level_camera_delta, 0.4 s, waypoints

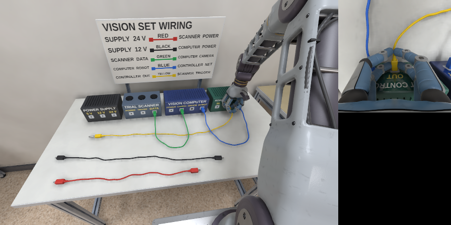R 335 504 569, -2 100 -6, -99 -2 -12, 0, tips 19 -10 146, 18 5 144, -18 13 145, -18 -14 145. Base. Head -7 43. Camera 1392, 0 68 73, 100 0 0

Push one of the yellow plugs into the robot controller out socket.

R498485495500500500533t499486500i500519502m500512502r500489502 B500500500 E496499
